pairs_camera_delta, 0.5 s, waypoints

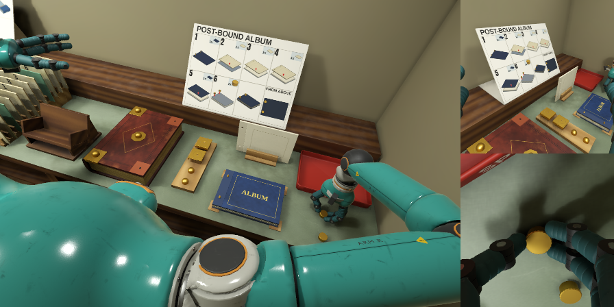R 297 187 766, -7 69 72, 75 51 -42, 17, tips 0 -18 145, 12 15 146, -12 16 147. L -416 -251 602, 91 -19 37, 39 67 -64, 126, tips 0 75 145, 12 -74 147, -12 -74 147. Base. Camera 676, 7 -69 -72

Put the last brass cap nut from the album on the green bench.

R: position x=+0 y=+1 z=+1 rotation rx=+0.0 ry=-0.1 rz=-0.2 grip=+20 thumb thumb_x=+0 thumb_y=-11 thumb_z=+0 index index_x=+0 index_y=+11 index_z=+0 middle middle_x=+0 middle_y=+12 middle_z=+0 | L: position x=+0 y=+0 z=+0 | base forward=+0 left=+0 turn_left=+0.0
